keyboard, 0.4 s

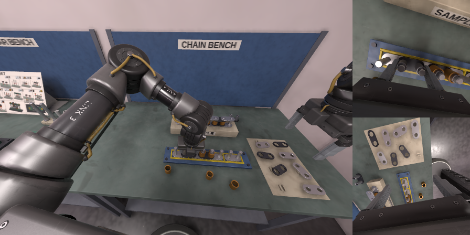R 406 300 237, 0 100 0, -3 0 -100, 110. L 64 510 332, 1 97 24, 100 0 -6, 66. Base. Camera 561, 0 66 75, 100 0 0

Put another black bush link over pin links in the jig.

L> d1 f1 z14
